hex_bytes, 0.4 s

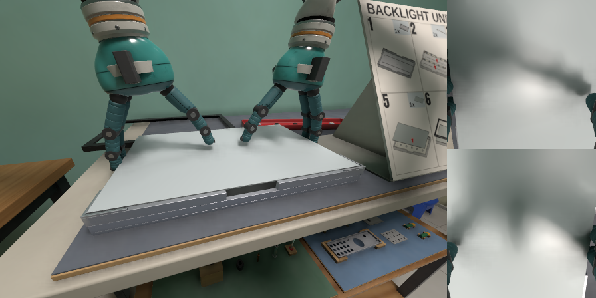R 115 106 282, -12 99 -3, 96 13 25, 126, tips 0 -75 146, 12 74 147, -12 74 146. L -98 106 226, 13 99 6, 96 -14 26, 126, tips 0 75 145, 12 -74 147, -12 -74 147. Base. Head -14 26. Camera 978, 0 44 90, 100 0 0

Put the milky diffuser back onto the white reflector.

7DF8128178147CD80D1278008008008008008008008008007E780E80E8087D57F4122800800800800800800800800800800800800800800
